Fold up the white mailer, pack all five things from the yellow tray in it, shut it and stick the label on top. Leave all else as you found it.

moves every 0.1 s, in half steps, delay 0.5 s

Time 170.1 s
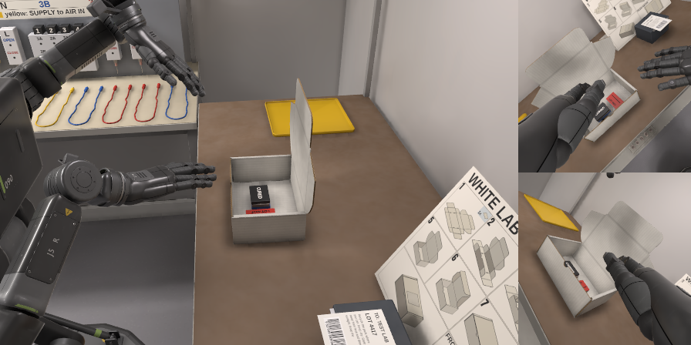C533 R459637431529593523573463557030t556604575i527643597m504654602r483642601l460622585e408635337 L446598480482598487403484517030t555396574i527357597m504347602r482355597l460377585e412581559

R564494584 L600490503
R564492584 L600488503
R565492579 L600492503
R565494572500500497500 L594500503
R565494559 L583508502
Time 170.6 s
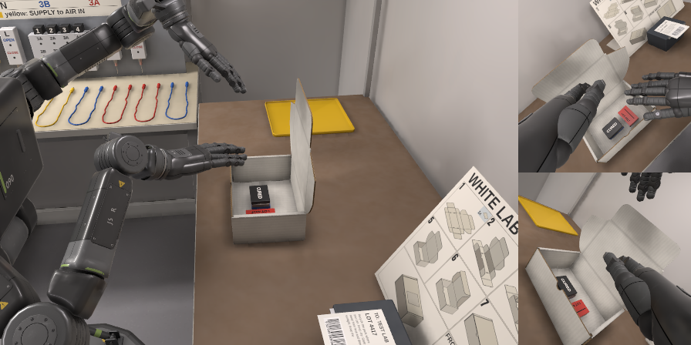C533 R475636451528593523573463557030t556604575i527643597m504654602r483642601l460622585e426638359 L471596480481597487403483518030t555396574i527357596m504347602r482355597l460377585e419581551

R555494536 L558516500500500497500
R543496514 L534522499
R529496502 L516520500
R516496500 L501516498
L490510500
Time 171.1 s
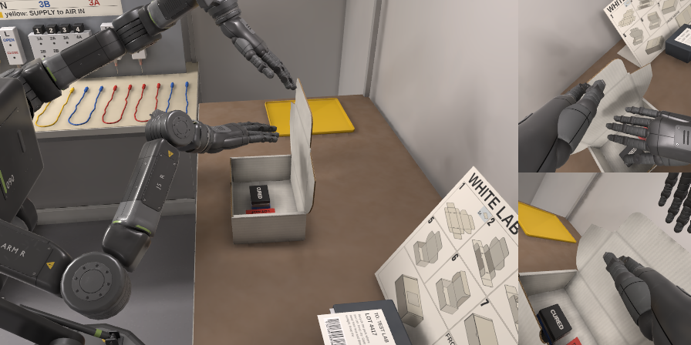C533 R491635470528593522573464558030t556604575i527643597m504654602r483642601l460622585e435635377 L495595481481597487403483518030t555396574i527357596m504347602r482355597l460377585e425580538

L483506499i500501501
R498498499 L478504498i500501502
L476506499r500501501e491498521
Re501494496 L473508499r500501502e493500522
L471510498
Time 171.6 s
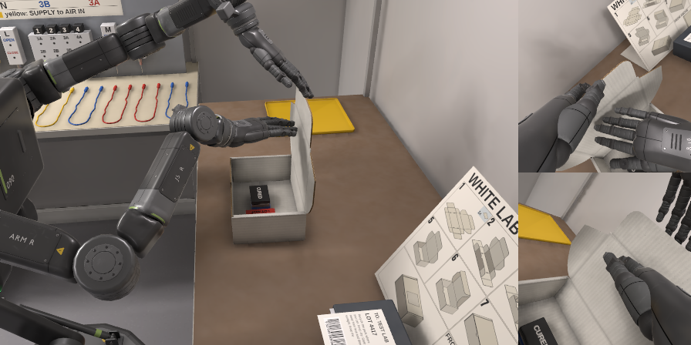C533 R500635473529593523573463558030t556604575i527643597m504654602r483642601l460622585e437633384 L502601481482598487403485518030t555396574i527356596m504347602r482355597l460377585e428583532

Rr499503496 L470514496
Rr498504495 L467520497i499503503
Rr497504494 L467528497i499503504m500502502r500502503
Rr497505493 L468534498i499503503
Rr497505493 L471538498i499504505m501503503
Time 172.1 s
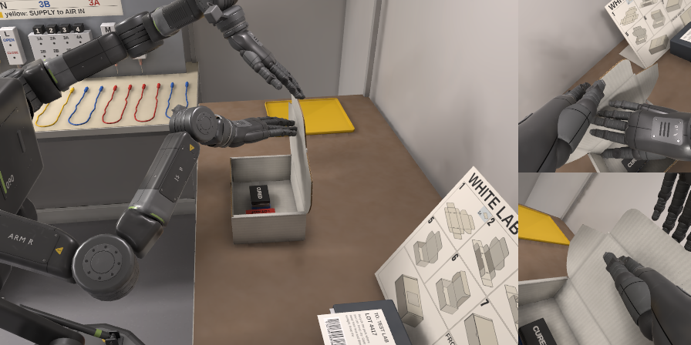C533 R500635473530593523573462557030t556604575i527643597m504654602r484641602l460622585e437632383 L496602481484598487402487518031t555396574i527355595m504346601r482354596l460377585e426584539

Rr497505492 L476540499m501503504
L481542498i498504505r500504504
R498500499r500499500 L486540499r500503503
R489512494r500502496 L488534499r500502502
R479528491 L491534498i499502502m499503503r500503502
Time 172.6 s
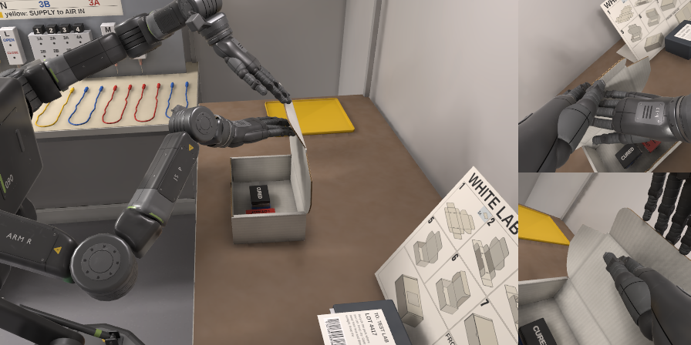C533 R500635473530593523573462557030t556604575i527643597m504654602r483642601l460622585e437632383 L489606481486598486402489518031t555396574i528355595m504345600r482352594l460377585e424587545

R471546482r500504495 L496536499i500499498
R468556470r500503496 L501536498i501498497
R467560448500504500500 L506534499r500503503
R469554430500508503500r500503496 L510534500m498503503
R478532411500516503500 L511530499r500499500
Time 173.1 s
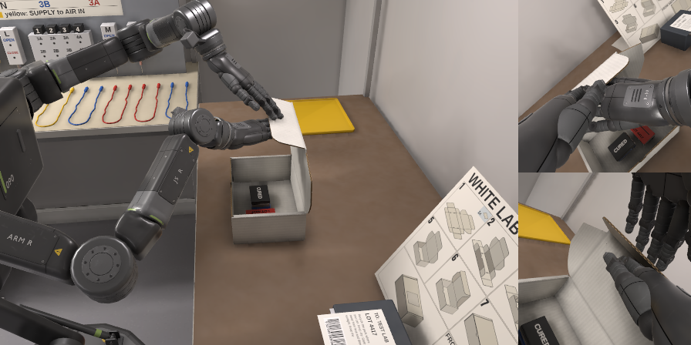C533 R499638472530593523573463557030t556604575i527643597m504654602r482642601l460622585e436634382 L485615481485598487402487518029t555396574i526359600m506346601r483356598l460377585e423592550

R490510400498524503500 L511528499m497504505e506508492
R498496396496528505500 L507522501m497504505r500497497e505504494
R503490396498530506500e473486443 Lr500498498e502502497
R503490396498530506500e472482445 L486498502m498506507
R506486395496530505500e471480449 L467480500m498506507
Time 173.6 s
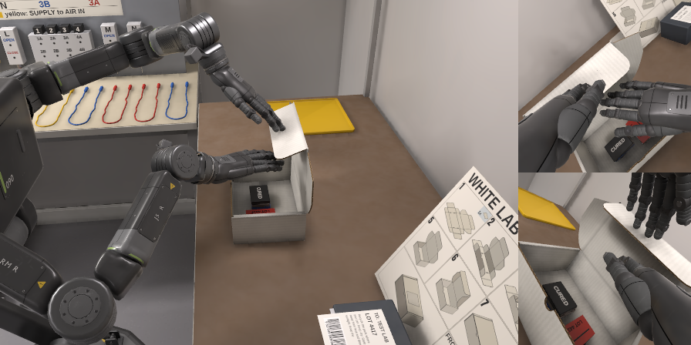C533 R491651460530593522576463554030t556604575i527643597m504654602r483643601l460622585e429643371 L487622481485598487402487518030t555396574i527357597m506345600r483359601l460377585e423595551

R519490405496528505500e481484462 L443466504m499505506
R543482417499524504500 L435458515500500503500
R570478443499518504500 L453482547502498494500
R589476471499514504500 L478512579502496484500m500503503
R591478491499512504500 L496532599503496480500
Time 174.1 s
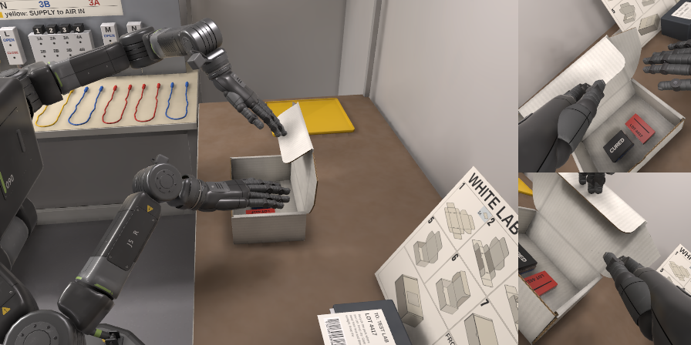C533 R492650429531594511589467531030t556604575i527643597m504654602r483643600l460622585e419642352 L486623480484598487403486518029t555396574i527357597m504347603r483355597l460377585e423595551

R581482498499510502500 L505538601505498478500e438532568
R561486497500508500500 L508540596505496478500m499501501e435532563
R538488497 L508540593505496478500m498500500e431530558
R517494498 L508544596506496477500m499497497
R504496501 L510540594504496475500m500496495
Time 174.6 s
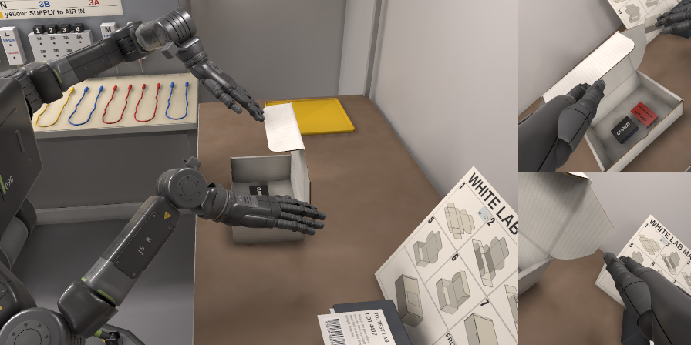C533 R508646415528596506594471516030t556604575i527643597m504654602r483643600l460622585e422638352 L476621492492599488401494516028t555396574i527357597m504350606r483355598l460377585e415596562

L511538593504496475500
L513538590506496477500m501498497
L535534579504494482500
L560530566501492488500
L585520544501492496500
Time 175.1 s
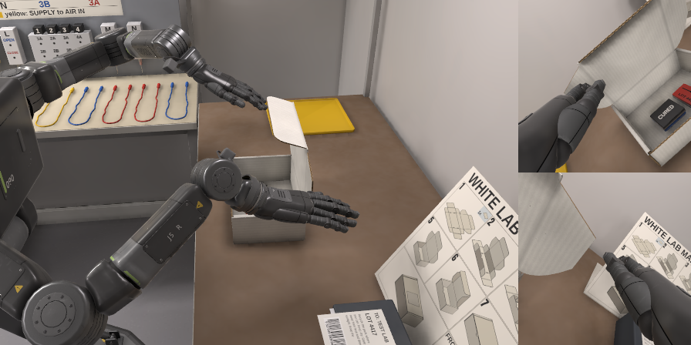C533 R520643414527596505595472512030t556604575i527643597m504654602r483643600l460622585e428633360 L481633521516598493402517513029t555396574i527357597m503349605r483355598l460377585e393606581

L594512526500490500500e566500468
L590506515500490503500
L578504511500490503500
L558500507
L538498504500496500500
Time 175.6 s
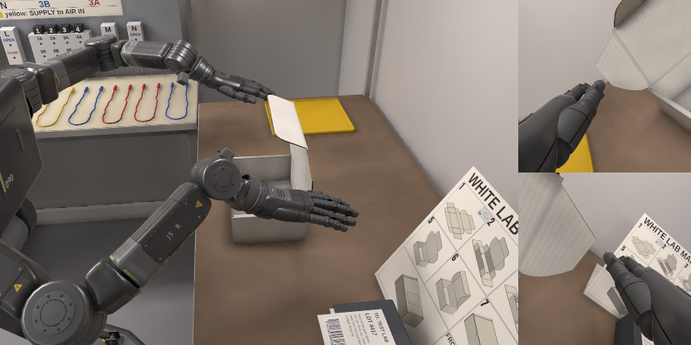C533 R520643415528596505595472512030t556604575i527643597m504654602r483643600l460622585e428633361 L491641540530595496405530509030t555396574i527357597m504347602r483355598l460377585e386611585

L517498501
hold
L498496499
hold
L498496496
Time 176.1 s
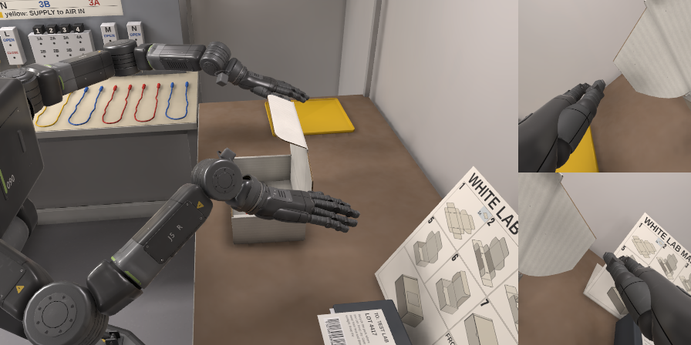C533 R520643415528596505595472512030t556604575i527643597m504654602r483643600l460622585e429634360 L512644544527596498404527502030t555396574i527357597m504347602r483355598l460377585e401612576

R498498509 L497496485498498499500
R497500520 L498496473
R496498525 L499496469
R496498525 L499496469
R497498520 L499496476
R498498516 L498498480
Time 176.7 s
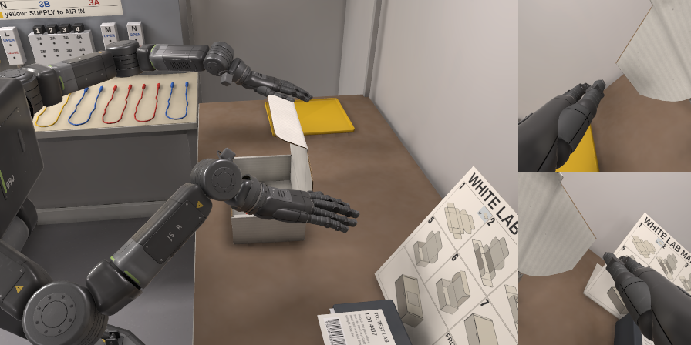C533 R520643415528596505595472512030t556604575i527643597m504654602r483643600l460622585e428634360 L513644544527596498404527501030t555396574i527357597m504347602r483355598l460377585e403612575

R497498513 L498498483
R493500512 L496498486t499500500
R487500510499500502500 L488500486t501500500
R483502509 L483502486
R478504508 L479502488t504501501
